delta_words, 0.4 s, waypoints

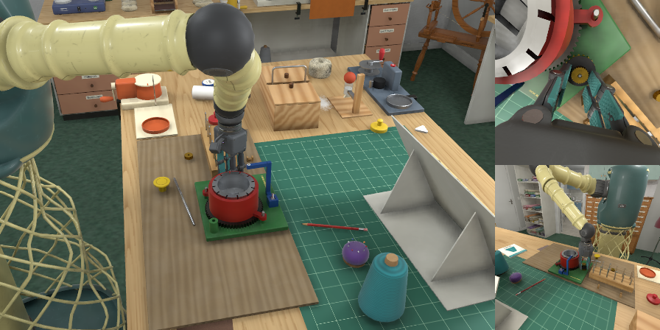R -44 853 1148, 0 100 0, -65 0 76, 33. Base. Camera 919, 0 58 81, 100 0 0

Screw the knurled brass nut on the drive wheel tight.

R left 8 away 5 ccw 33 B501500500
